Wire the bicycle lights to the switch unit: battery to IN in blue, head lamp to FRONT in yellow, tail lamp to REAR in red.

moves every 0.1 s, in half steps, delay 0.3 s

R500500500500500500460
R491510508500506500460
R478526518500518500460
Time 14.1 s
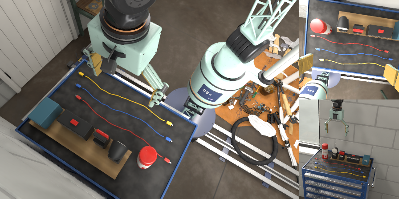C564 R497626319500600500413500550176e592505379

R460548534500532500460
R445566543500544500460
R436576551500550500460
R429582551499554502460
R429584553501556503460
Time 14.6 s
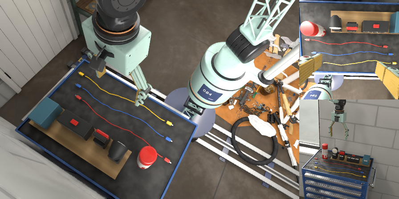C564 R491633323500600500422500563136e588506378

R431588552501556503460
R429590551501556504460
R428588551503556505464
R425584552503556505500
R423584558503556505500
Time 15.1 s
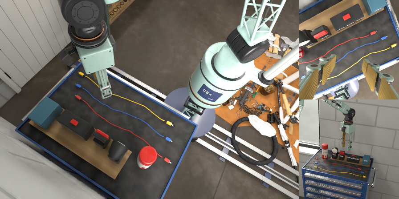C564 R473655337502600499462501592067e569513377

R427584565501556504500
R430584564501556504500
R434584557501556504500
R436582551503554505500
R445568542503544505500
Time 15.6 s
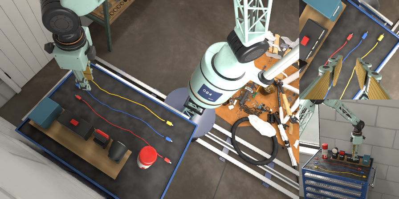C564 R454677352502600499511500599038e548524379

R458550529503532505500
R478526516503518505500
R491510508
hold
hold
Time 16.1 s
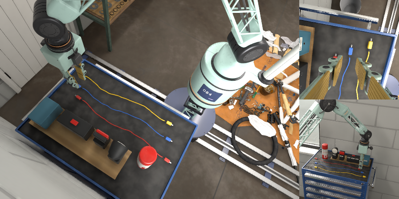C564 R441694362502600500549499587038e530536382

R501502498499500502486
R500516500
R499536502
R499556502
R499562504
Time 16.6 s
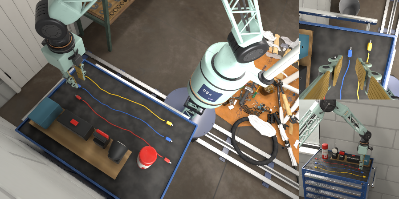C564 R440695363500600500550500587038e530536382

R499550504
R499532502
R500514500
hold
hold
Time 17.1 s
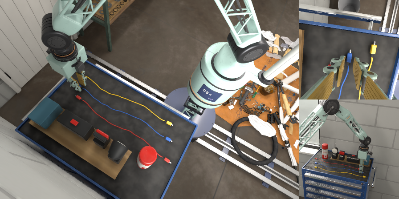C564 R440707363501600500550500587024e524542381

R500500500500500500476
R500500500
hold
hold
hold
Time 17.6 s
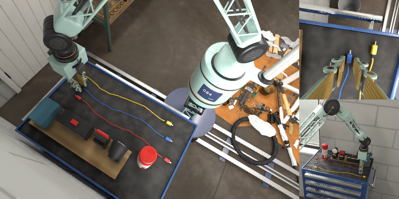C564 R440709363500600500550500587021e523543381

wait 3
R496476499
R493450496500496500500
R487418488500484500500
R481412481500470500500
R477434480501452498500
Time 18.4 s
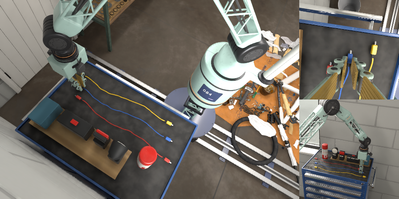C564 R440708363500600500550500587012e524542381

R477470480501438498500
R479498481500432500500
R484502483500430500500
R486500483499430502500
R484502483499432502500
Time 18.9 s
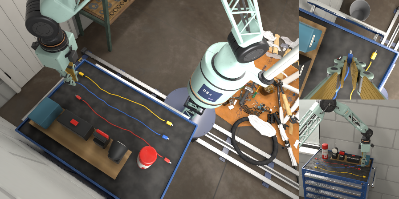C564 R435691359500600500519500598012e529538381

R484502484499432502500
R481502486499432502500
R481502486500430500500
R482504484500432500500
R479512479499442502500
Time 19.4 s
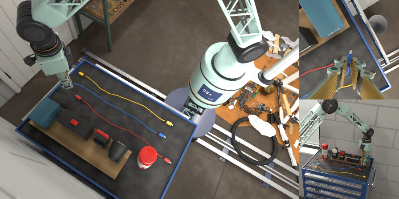C564 R431691355500600500458500591012e526540378

R479520473499454502500
R480530471499472502500
R483528474
R490516484
hold
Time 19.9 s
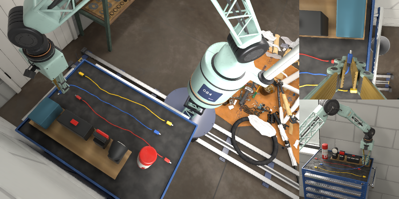C564 R426693350500600500416500555012e522545375

hold
hold
hold
R501506496501500498500
R503508490
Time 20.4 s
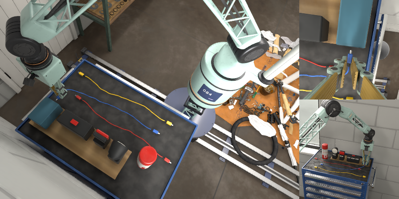C564 R424697346499600500414499551012e520548373

hold
R501500496500498500500
hold
hold
hold
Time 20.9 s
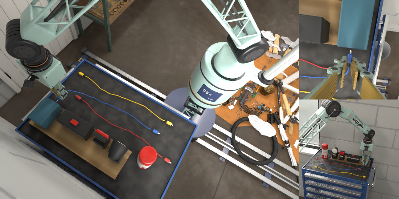C564 R424698345500600500414500551012e519549372

R497500497
R494502494
R494502492
R496502492
R496500492
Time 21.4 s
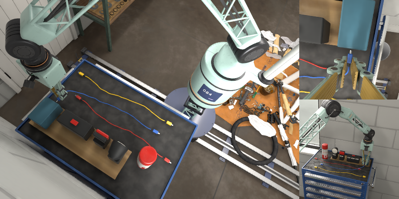C564 R424698345500600500413500550012e519549372

R495502490
R495502490
R495502490
R493502489
R492502487
